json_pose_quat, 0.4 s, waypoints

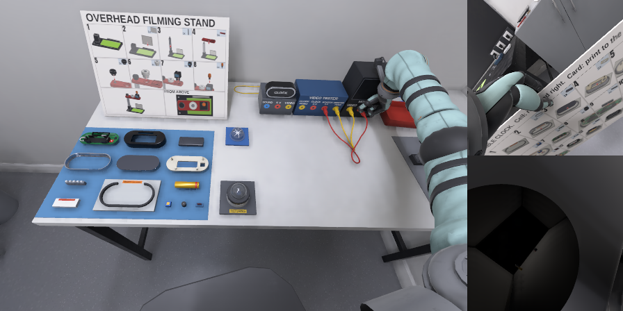R 554 -601 835, 25 43 -87, -21 -85 -48, 1, tips 13 30 90, 16 49 92, 5 37 54. L -129 631 767, 0 -1 -100, 0 -100 1, 0, tips 12 -38 104, 17 -48 105, 3 -48 105. Base. Head -14 46. Camera 152 -20 1318, 55 -17 -82, -24 -97 4
{"right": {"position": [0.554, -0.601, 0.835], "rotation": [0.237, -0.957, 0.137, -0.098], "gripper": 0.001, "thumb": [0.013, 0.030, 0.090], "index": [0.016, 0.049, 0.092], "middle": [0.005, 0.037, 0.054]}, "left": {"position": [-0.129, 0.631, 0.767], "rotation": [0.006, 1.000, -0.002, -0.001], "gripper": 0.000, "thumb": [0.012, -0.038, 0.104], "index": [0.017, -0.048, 0.105], "middle": [0.003, -0.048, 0.105]}, "base": [0.000, 0.000, 0.000], "head": [-0.250, 0.798]}

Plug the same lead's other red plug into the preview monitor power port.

{"right": {"position": [0.557, -0.601, 0.834], "rotation": [0.237, -0.957, 0.136, -0.098], "thumb": [0.017, 0.043, 0.082], "index": [0.018, 0.034, 0.082], "middle": [0.005, 0.037, 0.053]}, "left": {"position": [-0.127, 0.631, 0.768], "rotation": [0.005, 1.000, -0.003, -0.001], "thumb": [0.017, -0.062, 0.090], "index": [0.016, -0.030, 0.096], "middle": [0.003, -0.039, 0.101]}, "base": [0.000, 0.000, 0.001]}
